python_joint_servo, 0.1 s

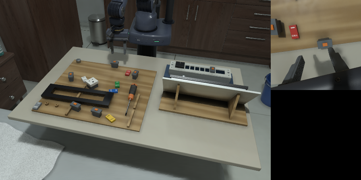R joints 15 33 95 1 51 -18, 468 -104 113, 1 1 -100, 5 -100 -1, 56. Torso joints 492. Base. Camera 1483 125 715, -76 -10 -64, -14 99 0
arm.servo_j([0.256, 0.579, 1.661, 0.012, 0.897, -0.310])
arm.gripper.move(0.056)
torso.move(0.492)
base.move(0.000, 0.000, 0.000)

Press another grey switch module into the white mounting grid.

arm.servo_j([0.310, 0.632, 1.646, 0.001, 0.864, -0.295])
